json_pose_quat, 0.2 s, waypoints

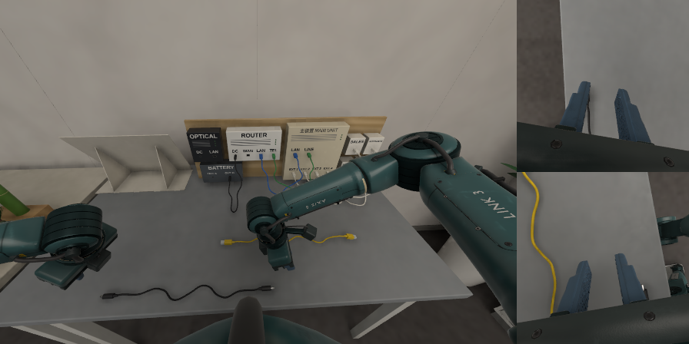R 351 -100 850, 0 -38 -93, -100 0 0, 30. L 324 382 919, 14 51 -85, 96 -27 0, 31. Base. Camera 116 -4 1329, 80 -4 -60, -5 -100 0
{"right": {"position": [0.351, -0.100, 0.850], "rotation": [0.134, 0.694, -0.694, 0.137], "gripper": 0.030}, "left": {"position": [0.324, 0.382, 0.919], "rotation": [0.166, -0.765, -0.582, -0.218], "gripper": 0.031}, "base": [0.000, 0.000, 0.000]}

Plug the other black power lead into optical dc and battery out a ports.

{"right": {"position": [0.333, -0.052, 0.853], "rotation": [0.160, 0.689, -0.688, 0.160]}, "left": {"position": [0.316, 0.363, 0.889], "rotation": [0.180, -0.726, -0.631, -0.206]}}
